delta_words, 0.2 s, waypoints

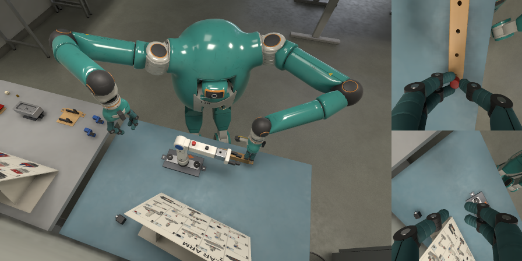R -270 664 419, 1 100 -1, 73 0 68, 24, tips 0 -21 145, 12 20 147, -12 20 147. L 234 894 418, 0 100 0, 29 0 96, 4, tips 0 11 144, 12 -10 146, -12 -10 146. Base. Camera 967, -1 85 52, 100 1 0

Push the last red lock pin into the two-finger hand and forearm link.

R right 0 open 1t500500500i500500500m500501500 L up 17 away 1 tipaway 0 close 4t500492496i500508497m500507497 B500500500
